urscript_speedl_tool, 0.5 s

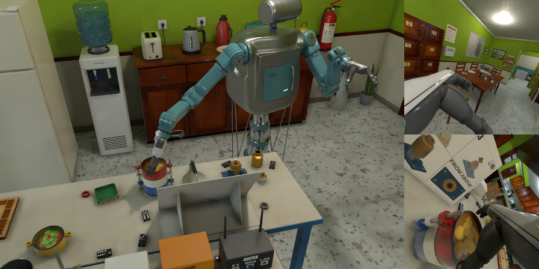R -241 949 1201, -35 94 6, -16 1 -99, 96, tips 15 -32 110, 21 125 111, 4 126 111. L 724 639 1393, -18 50 -85, -95 14 29, 96, tips 15 12 123, 21 -106 124, 4 -106 125. Base. Camera 1097, -1 54 84, 100 2 0

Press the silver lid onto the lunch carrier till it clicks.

speedl(in_tool([0.016, 0.002, -0.143, -0.02, 0.04, 0.42]), a=5) # right
rq_move(0) # right
set_thumb([0.000, 0.015, 0.012]) # right
set_index([0.000, -0.039, 0.023]) # right
set_middle([0.000, -0.038, 0.022]) # right
speedl(in_tool([0.000, 0.000, 0.000, 0.00, 0.00, 0.00]), a=5) # left
rq_move(0) # left
set_thumb([0.000, 0.000, 0.000]) # left
set_index([0.000, 0.000, 0.000]) # left
set_middle([0.000, 0.000, 0.000]) # left
set_base([0.000, 0.000, 0.000])
